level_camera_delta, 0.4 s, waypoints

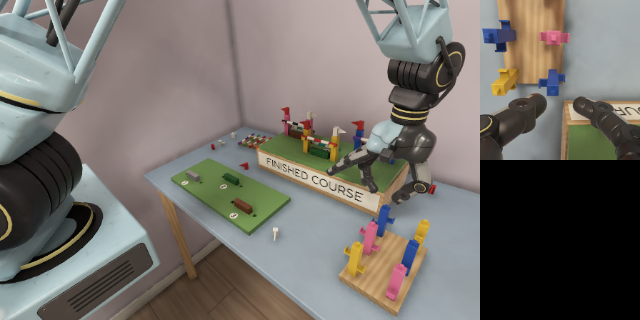R 300 383 458, -4 100 3, -67 -5 74, 30, tips 0 -28 176, 30 124 157, 0 26 178, -30 125 157. Base. Camera 544, -6 50 87, 99 12 0

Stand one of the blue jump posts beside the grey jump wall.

R507503494500500499499t500500500i500500500m500501500r500500500 B500500500
